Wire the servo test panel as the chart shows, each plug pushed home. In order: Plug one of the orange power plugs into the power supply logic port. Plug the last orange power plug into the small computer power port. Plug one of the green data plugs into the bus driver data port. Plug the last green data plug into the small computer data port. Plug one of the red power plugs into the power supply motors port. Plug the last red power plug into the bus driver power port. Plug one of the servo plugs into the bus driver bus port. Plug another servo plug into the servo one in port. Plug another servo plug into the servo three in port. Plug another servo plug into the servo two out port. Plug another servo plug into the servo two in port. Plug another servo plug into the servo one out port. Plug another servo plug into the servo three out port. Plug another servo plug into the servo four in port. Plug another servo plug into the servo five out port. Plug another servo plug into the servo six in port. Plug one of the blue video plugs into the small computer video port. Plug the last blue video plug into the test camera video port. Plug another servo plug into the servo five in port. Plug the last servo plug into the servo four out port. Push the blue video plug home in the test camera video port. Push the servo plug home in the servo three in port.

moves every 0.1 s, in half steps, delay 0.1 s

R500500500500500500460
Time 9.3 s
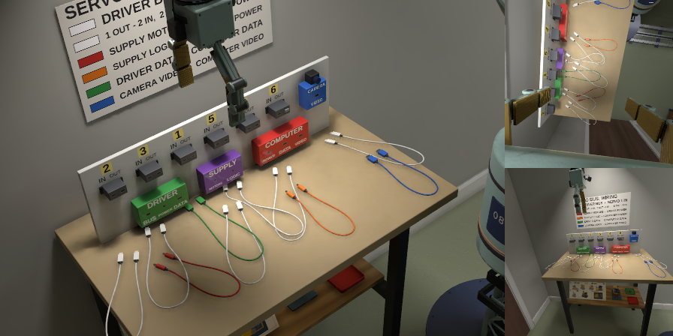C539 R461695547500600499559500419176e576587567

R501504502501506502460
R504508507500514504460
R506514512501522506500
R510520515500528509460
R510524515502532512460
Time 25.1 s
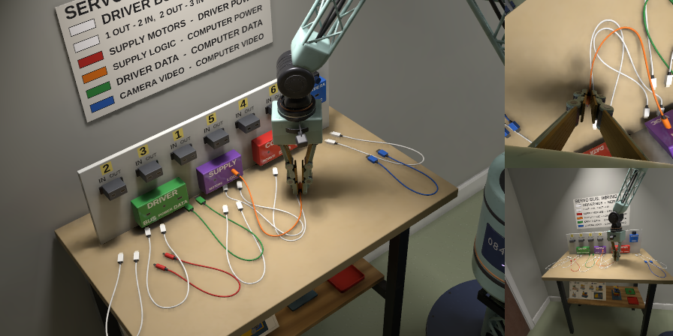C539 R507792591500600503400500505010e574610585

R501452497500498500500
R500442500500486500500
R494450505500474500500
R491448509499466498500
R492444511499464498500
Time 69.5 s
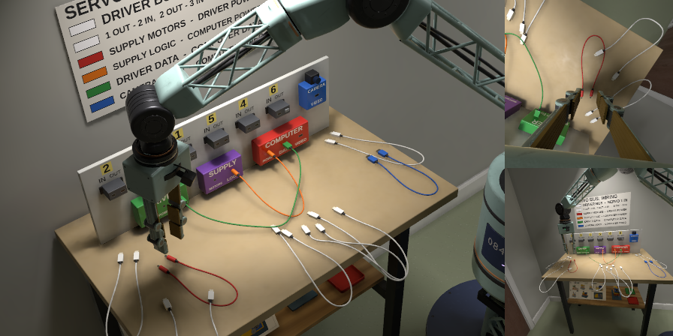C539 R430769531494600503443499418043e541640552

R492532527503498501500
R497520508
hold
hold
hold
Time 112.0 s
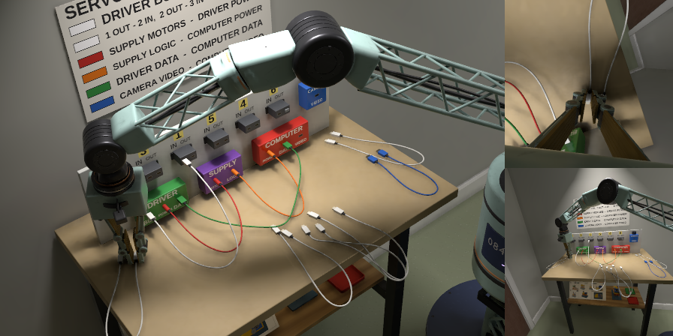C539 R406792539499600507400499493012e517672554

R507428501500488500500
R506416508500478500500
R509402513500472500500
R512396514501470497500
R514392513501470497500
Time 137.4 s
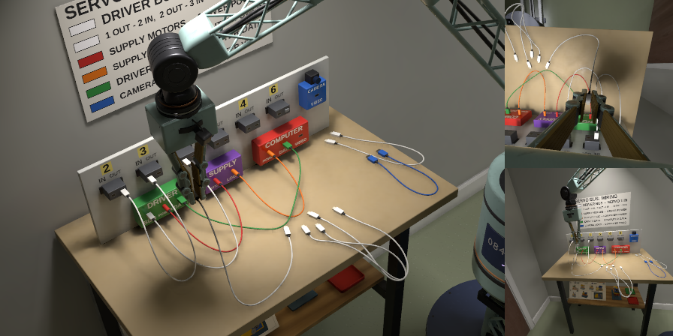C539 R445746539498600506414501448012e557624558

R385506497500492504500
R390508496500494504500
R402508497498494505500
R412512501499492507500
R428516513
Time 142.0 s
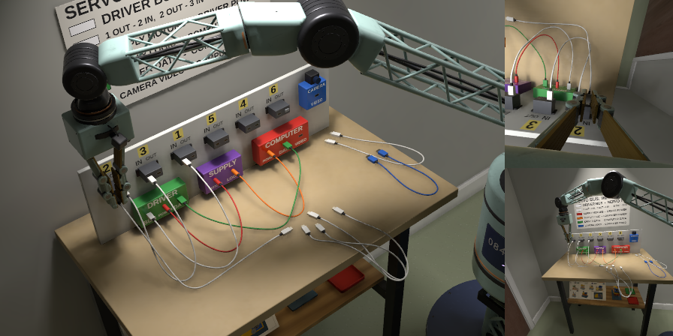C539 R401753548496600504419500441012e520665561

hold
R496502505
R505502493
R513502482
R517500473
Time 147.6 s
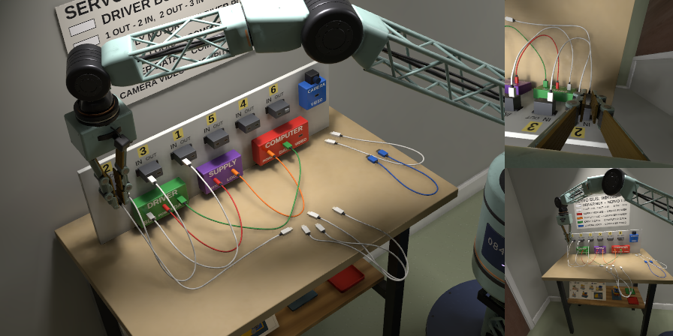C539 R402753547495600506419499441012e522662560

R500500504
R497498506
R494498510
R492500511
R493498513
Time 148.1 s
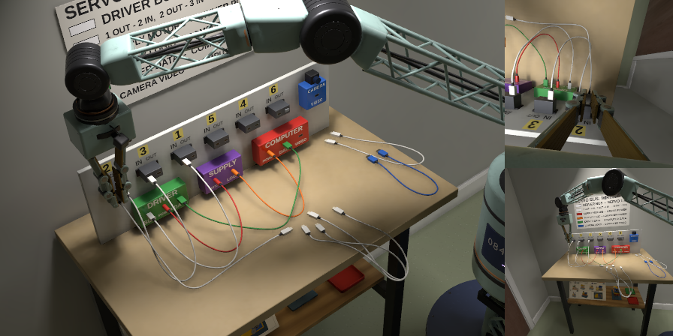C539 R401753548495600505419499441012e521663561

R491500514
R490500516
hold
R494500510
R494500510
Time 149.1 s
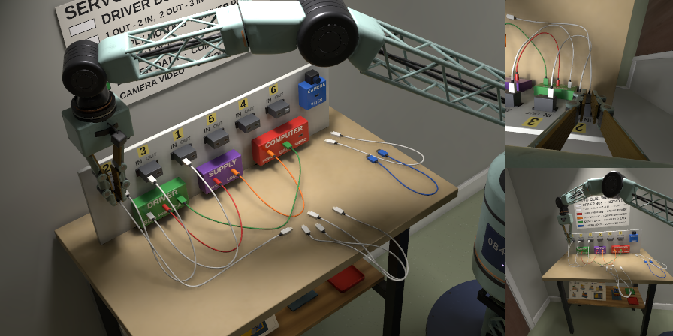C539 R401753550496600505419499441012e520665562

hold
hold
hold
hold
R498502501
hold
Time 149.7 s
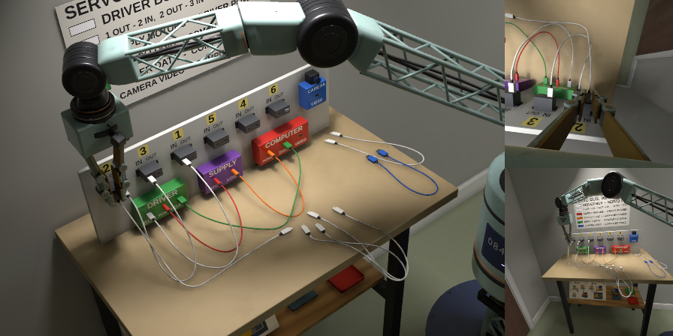C539 R400753550495600506419500441017e520665561

hold
hold
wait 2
R512482496
R524466494500502500525
R543466496501514502500
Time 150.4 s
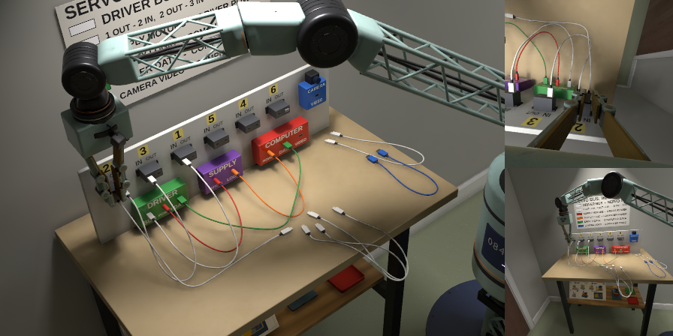C539 R401753549496600506419500441017e520664561

R555488501500526500500
R570498504500532500500
R580494506500534500500
R585490503499536498500
R585496503499536498500
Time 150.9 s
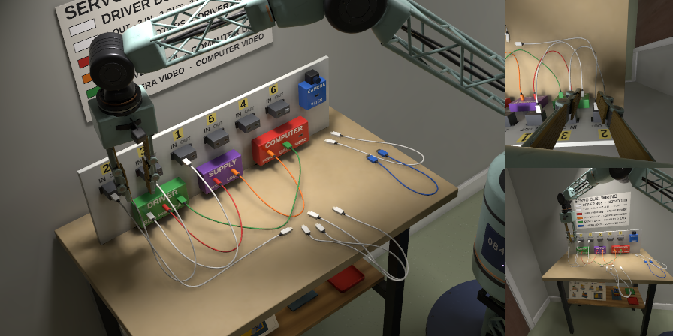C539 R417748549495600507408498462042e535645562

R587496507501536497500
R591494509500536496500
R589496506500536496500
R587496502500536496500
R584494501500536496500
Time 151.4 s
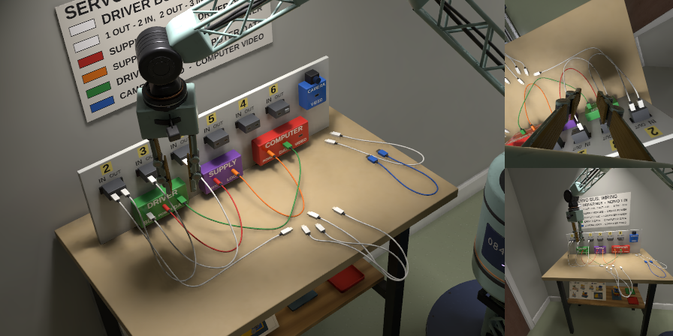C539 R441748550497600508400497495042e553626563

R581494505500534496500
R582494507498534496500
R584496506498536496500
R575498506500536496500
R564500501500536496500
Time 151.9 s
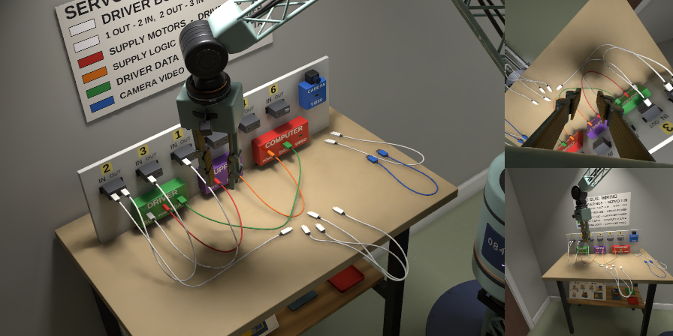C539 R462747551499600507403497525042e570614565

R550502501500536496500
R545504504500536496500
R552518504500532496500
R564534505500528496500
R565556504498524496500
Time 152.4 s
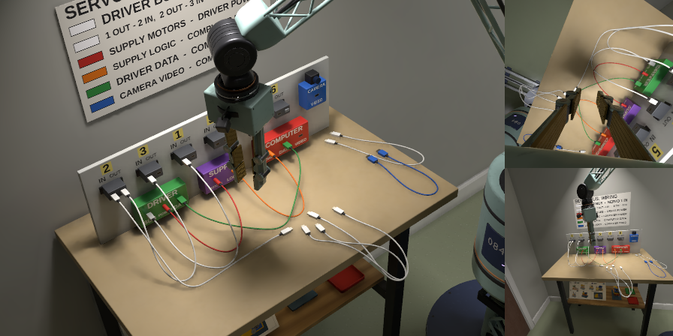C539 R480749552503600507419498559042e579608566

R554576504499524498500
R538588498499522498500
R525584496499522498500
R513566500499518498500
R511542503500512500500
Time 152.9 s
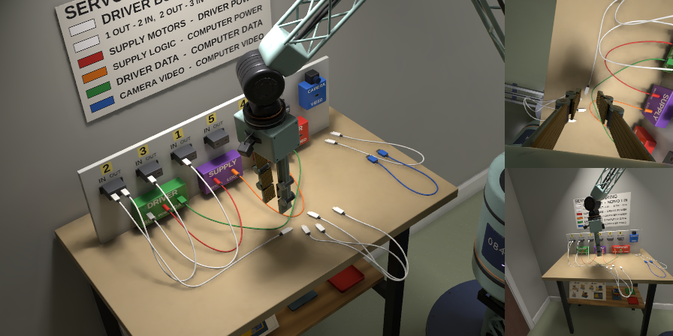C539 R492769552505600505434499576042e577609566

R506520503
hold
R500498500
hold
R500502500500500500479
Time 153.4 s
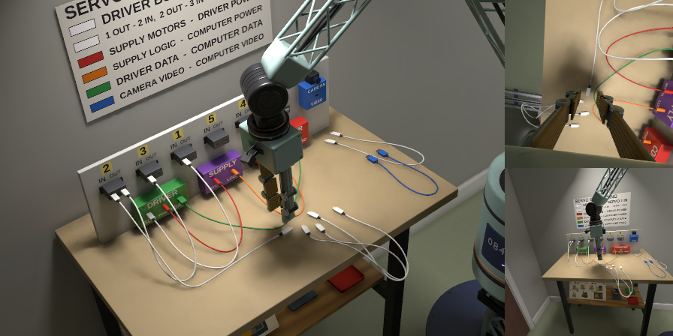C539 R494774552505600505439499579042e575611565

R499518503498506501500
R500536504497510504500
R498550505497514504500
R499556503496514505500
R497556499497508504500
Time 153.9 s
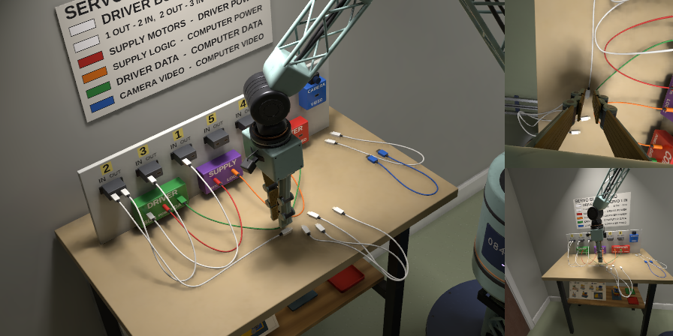C539 R494783553504600503445499584021e572613566

R501544497
R503528496
R502514499
hold
R500500500
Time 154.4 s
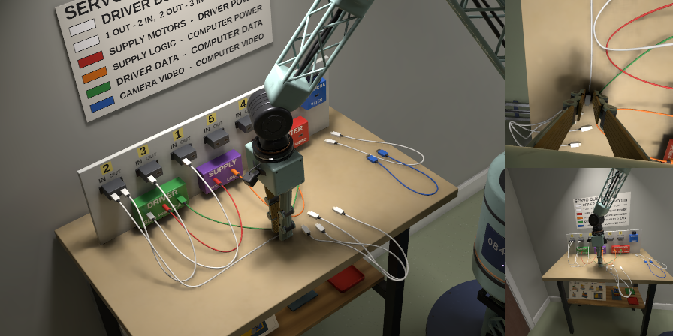C539 R494792552503600502447499585021e566617565

hold
R500500500500500500479
hold
hold
hold
hold
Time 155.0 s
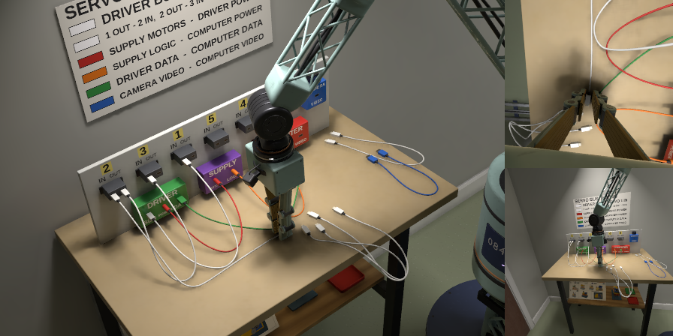C539 R494792552503600502447499585013e566617565

hold
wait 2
R497476499
R496452500500498500500
R495446503500488500500
R491458505500476500500
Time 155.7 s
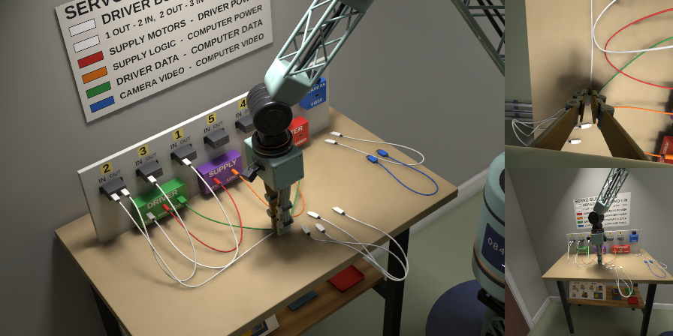C539 R493786552502600502447499585012e569614566

R490456503500468500500
R490450503500464500500
R488446504502462499500
R486446503501464497500
R487450505499464498500
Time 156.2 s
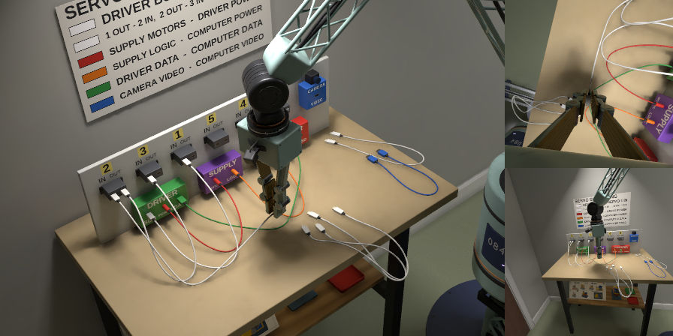C539 R491773554501600503424499565012e576610567

R489454508500464500500
R489452508500464500500
R488452506502462499500
R486458507502462499500
R483462507500464500500
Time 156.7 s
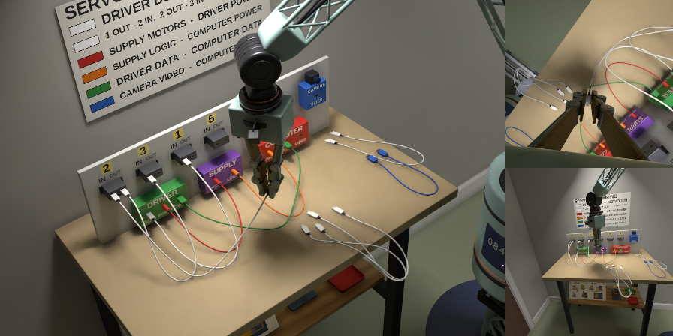C539 R487759556500600503406499534012e582607569

R481466507500464500500
R478470509500464500500
R471472513502464499500
R462472518502464499500
R449478520500464500500
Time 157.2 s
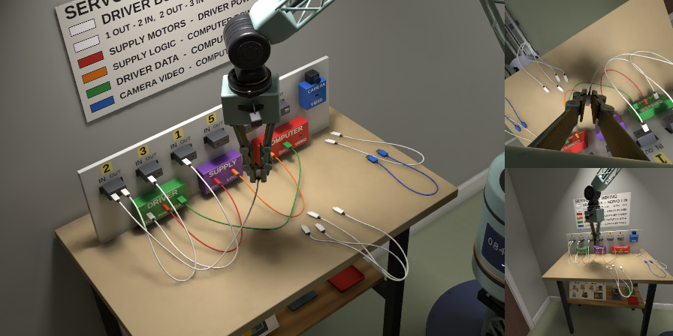C539 R482750559499600503400499500012e582606571

R442486523500462500500
R439496525500464500500
R437502526501464502500
R438506528502464504500
R440508527500464504500
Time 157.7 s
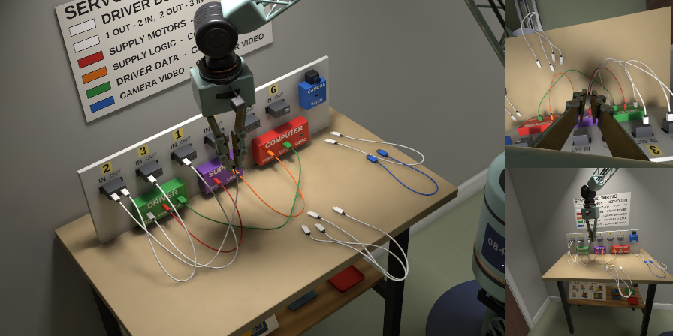C539 R466746565500600503406501465012e572612573

R455506521499468503500
R468506517501474502500
R468512521502484504500
R460520528
R465526527
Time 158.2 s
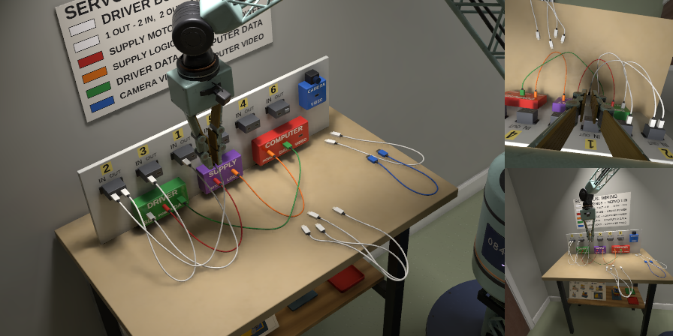C539 R454748571498600502419500441012e563618575

R477526521
R489512513
hold
R503500501
hold
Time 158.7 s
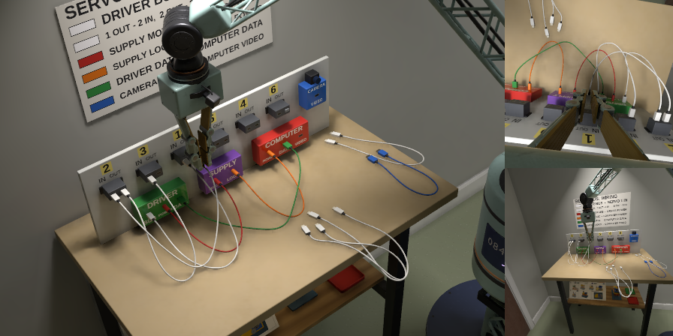C539 R448753576498600502419500441012e558621578

hold
hold
R495500507
R490500516
R490500516
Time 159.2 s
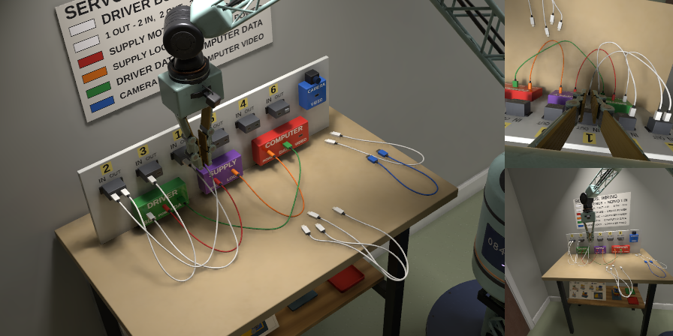C539 R448753577498600503419500441012e558621578

R494500510
R495500507
R492500511
R490500512
R491502514
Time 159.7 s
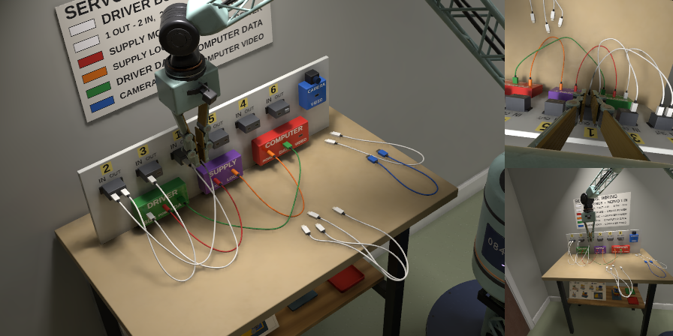C539 R446753580498600502419500441012e556623579

R490502516
R492502515
R491502514
hold
hold
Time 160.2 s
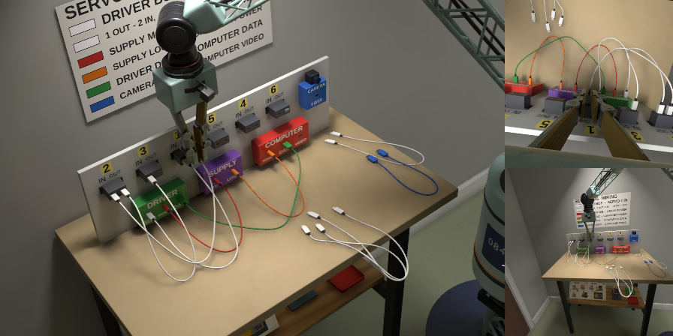C539 R446753581499600501419500441012e555624580

R497504506
R499504503504500503515
R501504502503500501505
hold
hold
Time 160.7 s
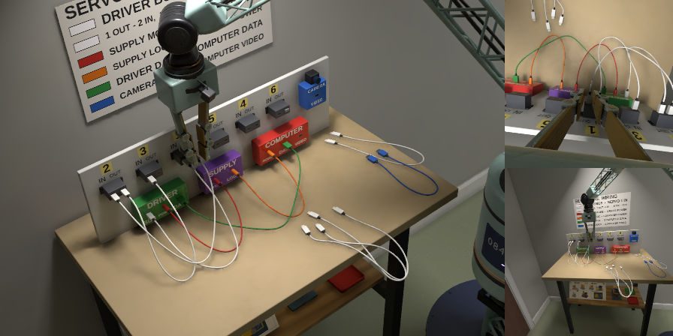C539 R446753582498600502419500441024e555623580

hold
hold
hold
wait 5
R510482493
R523466484500502500525
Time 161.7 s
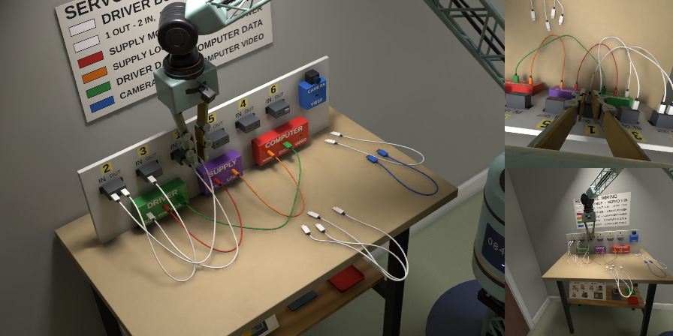C539 R446753581498600502419500441017e556623580

R551468473501504502500
R575486466501504502500
R591492459500506500500
R596490459502506499500
R598492458502506499500
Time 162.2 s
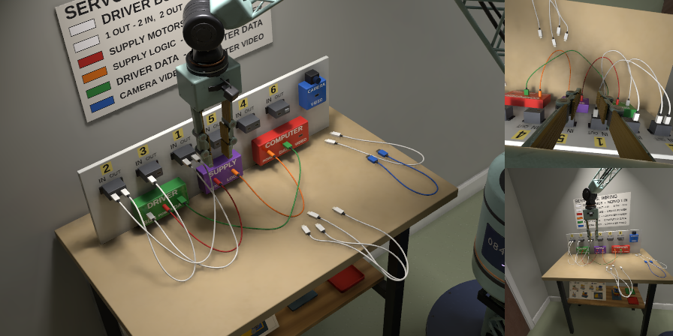C539 R461747574496600503417499444042e570613576

R599494455501508497500
R596494455501508497500
R592500452500508496500
R593512454500508496500
R587530459500508496500
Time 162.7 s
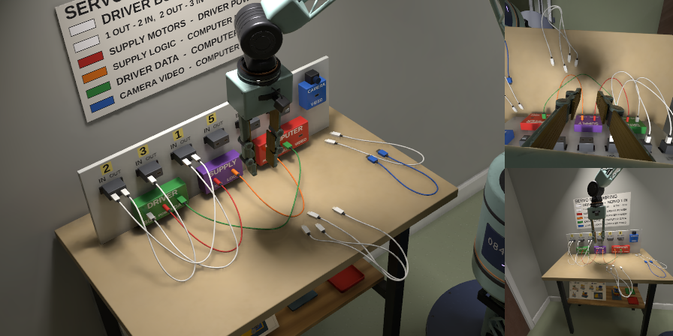C539 R487746561495600505413498450042e591602571

R575556466501506497500
R559578474500504496500
R541592483498504496500
R527590491499504498500
R520570494
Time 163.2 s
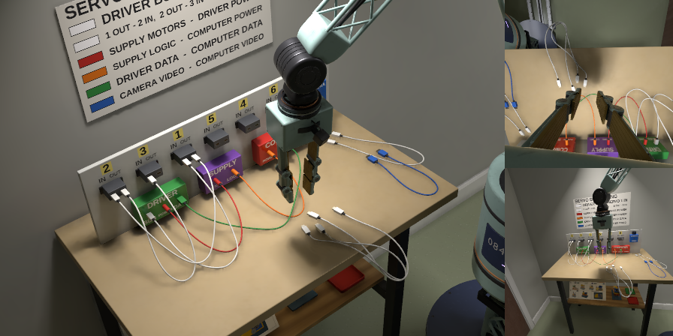C539 R505763553495600507411499455042e595601567

R512546496497502499500
R506520499
hold
R500500500
hold
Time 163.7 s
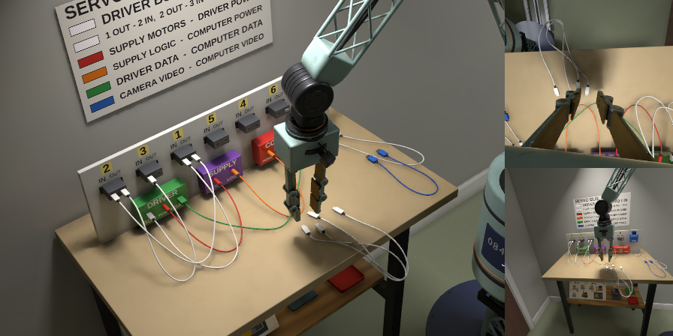C539 R508774552496600507410499457042e589603565

R500504500500500500477
R501518502
R502536504
R503556505
R505566504
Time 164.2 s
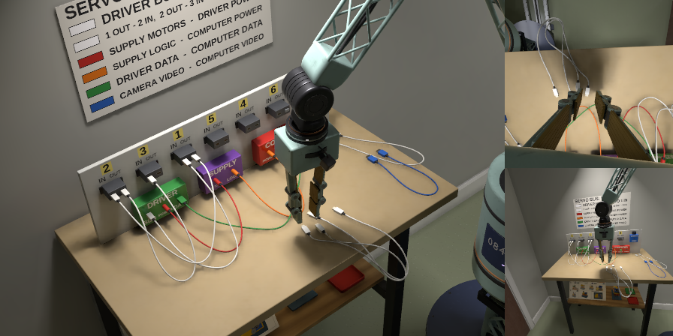C539 R509778552496600506410499457027e586605565

R504560503500500500500
R503544501
R500528500
R500518500
R500508500
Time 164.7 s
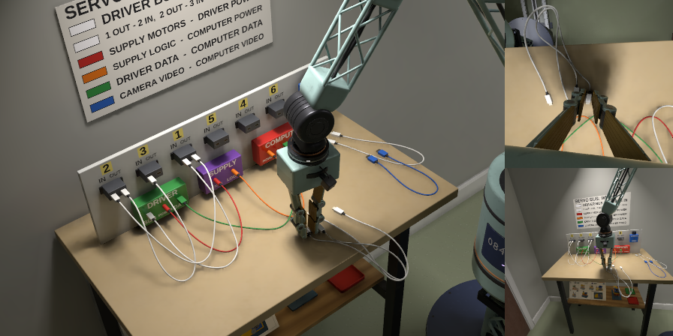C539 R509792553497600507410500457019e576610562

R500508500500500500481
hold
hold
hold
hold
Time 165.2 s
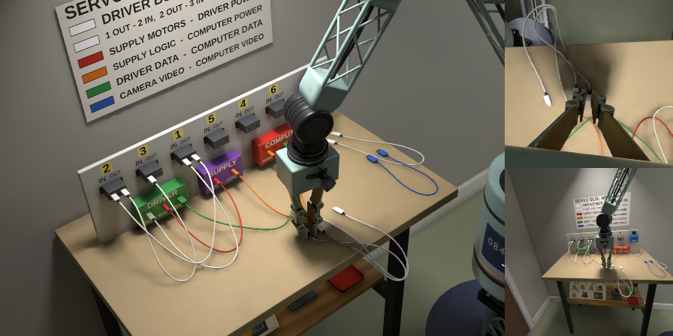C539 R509792553497600506410500457012e576610563

hold
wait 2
R501484497
R500458496
R494426497500498500500
R483408498500496500500
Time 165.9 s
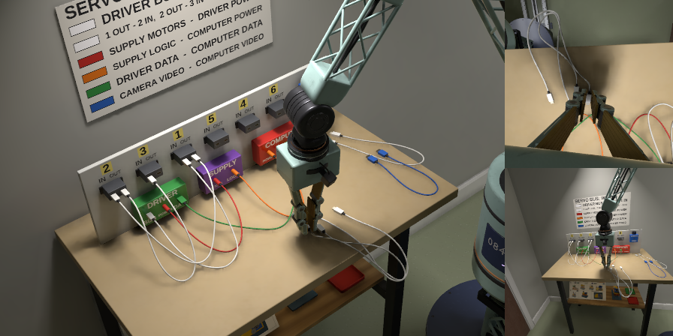C539 R509786552496600506410499456012e579609563

R478398498501494497500
R474398498501494497500
R467400501502496499500
R457406504500496500500
R437422506500494500500
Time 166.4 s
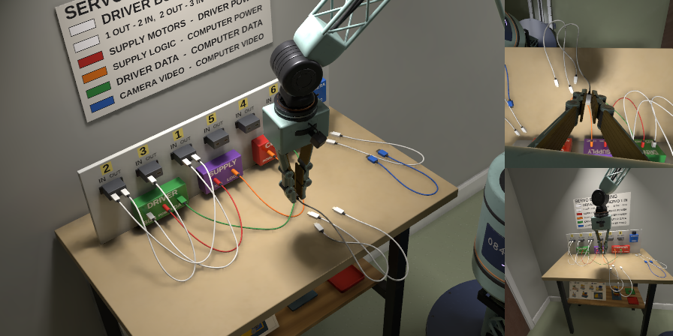C539 R502759552495600506412499452012e594601567

R420440506500494500500
R405468504502494499500
R397486506503494501500
R392498505501494502500
R392500505
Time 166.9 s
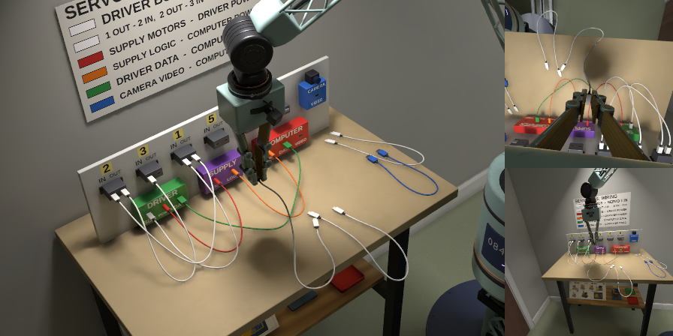C539 R479747554497600506415501447012e584606567

R391502507500496504500
R389502508500494504500
R389502508500494504500
R393502506501496506500
R403506505501496506500
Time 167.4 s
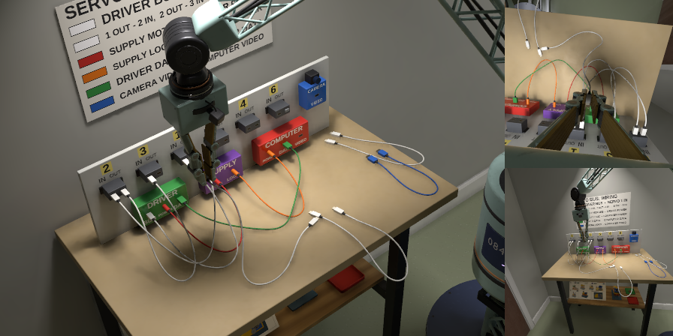C539 R452747556498600506417502444012e562619567

R419510509500494504500
R438518514
R452524520
R467524524
R478524523500500504500
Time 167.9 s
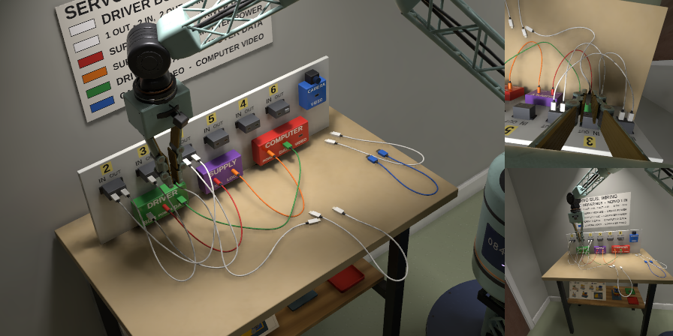C539 R432751560497600506419501441012e546632567

R489514513
hold
hold
hold
R495498507
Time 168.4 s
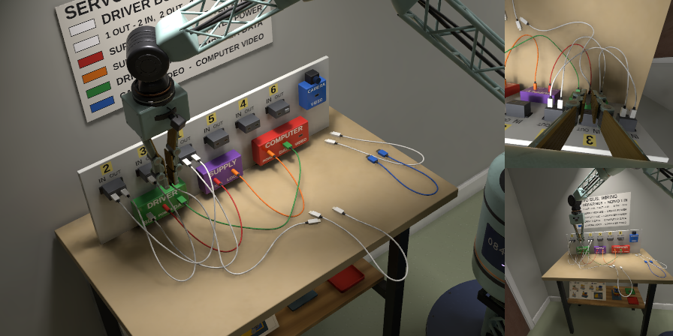C539 R429754562495600506419500441012e544634569

R490498514
R489500517
R490502514
R492500511
R493500508
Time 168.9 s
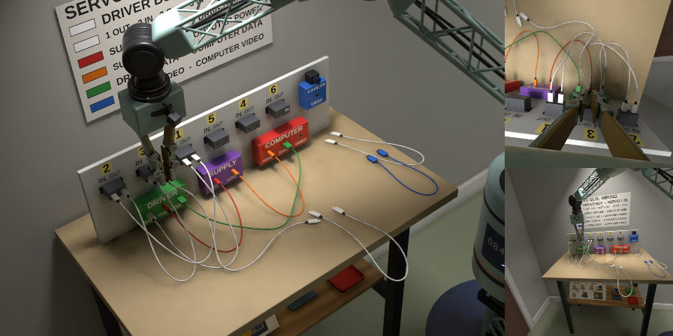C539 R427753565496600506419500441012e543635570

R492502511
R491500514
R490500516
R490500514
hold
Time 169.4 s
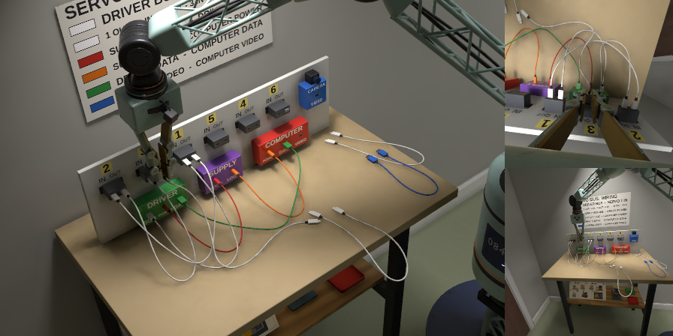C539 R426753567496600505419500441012e541636572

R492500511
hold
hold
R496502505
R499504498504500503515
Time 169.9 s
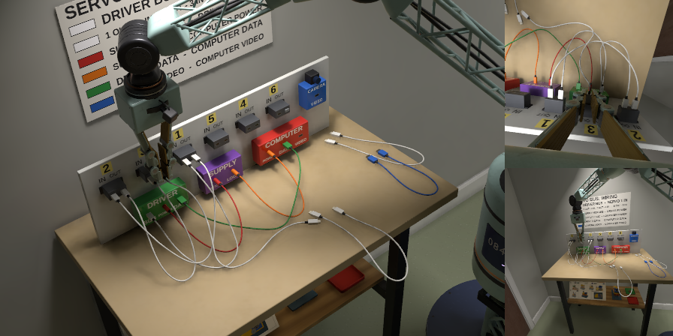C539 R426753567497600505419500441012e541637572

R499504498502500504505
R500504500501500502500
R500500500
hold
hold
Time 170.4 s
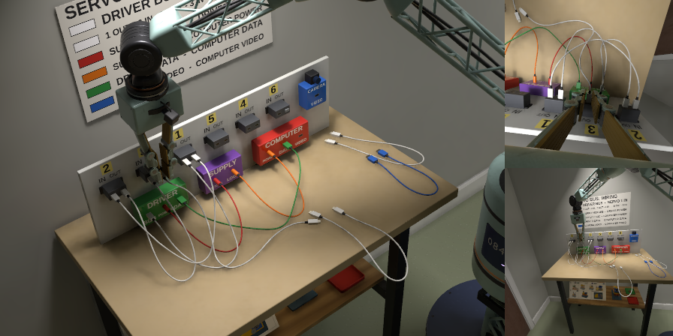C539 R425754568495600506419499441017e541636572

hold
hold
hold
hold
hold
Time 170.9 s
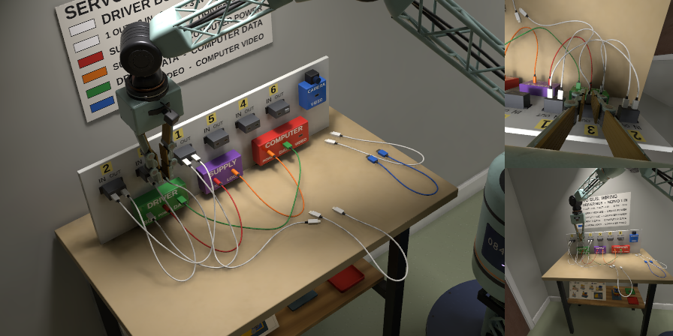C539 R425754567495600506419500441017e541636571

R511482494
R524466490500502500525
R532468492500514500500
R535488498500528500500
R546500501499536498500
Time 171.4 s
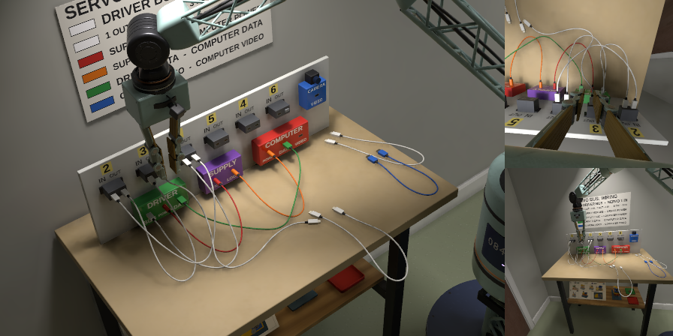C539 R431748566495600506415499448030e546632571

R558498499499538498500
R558498499500538500500
R557496497501538497500
R557494497501536497500
R559496496501536497500
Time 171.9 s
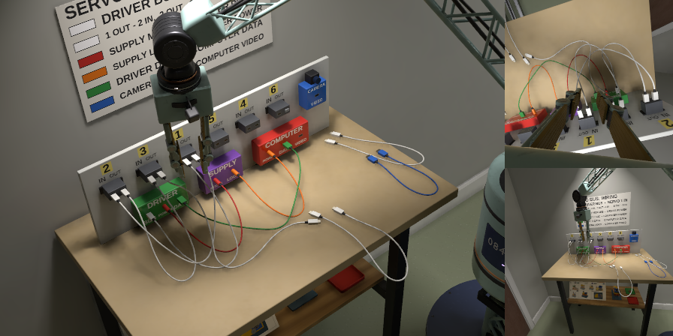C539 R446748565497600507402498481042e556623570

R561496495499538498500
R559498496498538496500
R557498497498538496500
R557496497500538496500
R559496496501536497500
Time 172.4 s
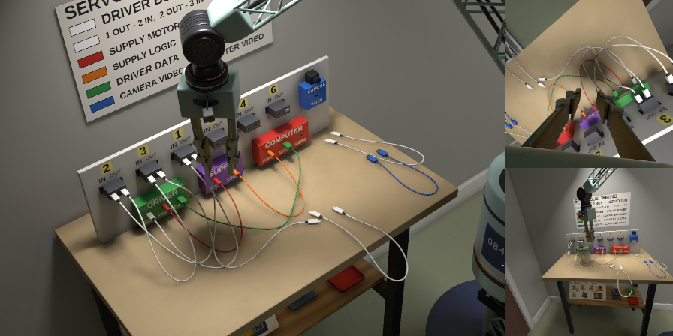C539 R461748564499600507401498514042e567615571

R559498496501536497500
R559496496499538498500
R556496495498538496500
R559494496498538496500
R555494496500538496500
